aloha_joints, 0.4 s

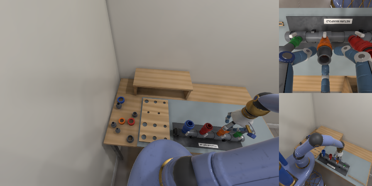R joints 83 33 42 114 -31 44 -82, 333 -317 193, 1 -1 -100, 51 86 0, 42, tips 0 -29 146, 25 14 146, -26 15 147. Torso joints 584. Base. Camera 15 158 842, 61 6 -79, 10 -100 0
[1.446, 0.568, 0.725, 1.995, -0.542, 0.766, -1.439, 0.30, 0.000, -0.029, 0.146, 0.025, 0.014, 0.146, -0.026, 0.015, 0.147, 0.584, 0.000, 0.000, 0.000]

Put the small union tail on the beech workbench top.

[1.445, 0.567, 0.725, 1.994, -0.543, 0.765, -1.440, 0.15, 0.000, -0.017, 0.146, 0.015, 0.008, 0.146, -0.014, 0.008, 0.147, 0.584, 0.000, 0.000, 0.000]
